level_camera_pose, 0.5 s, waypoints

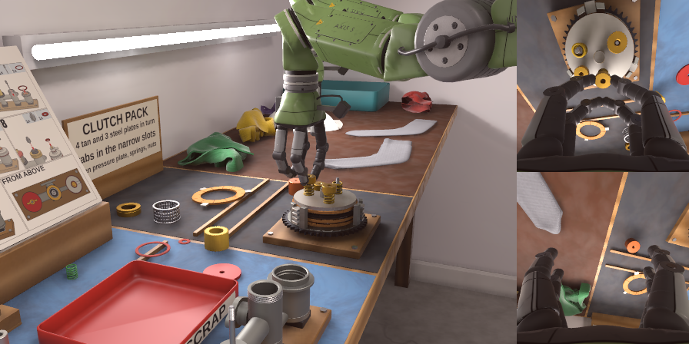R 107 250 1184, -1 100 0, -14 0 -99, 126, tips 18 -74 147, 18 74 147, -18 74 147, -18 -74 147. L 72 285 913, 1 100 0, -58 0 -81, 17, tips 18 16 147, 18 -17 146, -18 -6 143, -18 6 143. Base. Camera 391, 0 29 96, 100 1 0
R527563546499600500486500401126t500500500i500500500m500500500r500500500 L518571478501600500442500419017t500500500i500500500m500500500r500500500 B500500500

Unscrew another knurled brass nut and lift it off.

L518571473500600500552500415003t501490496i500513495m500503500r500497499
